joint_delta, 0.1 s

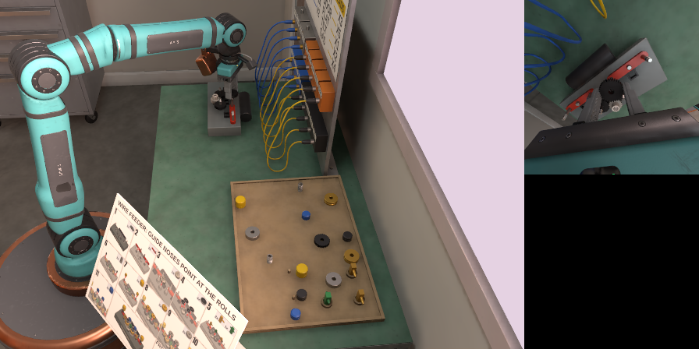R joints -9 3 97 0 79 -125, 681 98 113, 0 0 -100, -72 -70 0, 39. Base. Camera 192 -1101 1018, 32 63 -71, 90 -44 2

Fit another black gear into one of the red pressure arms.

R500500510500490500462 B500500500
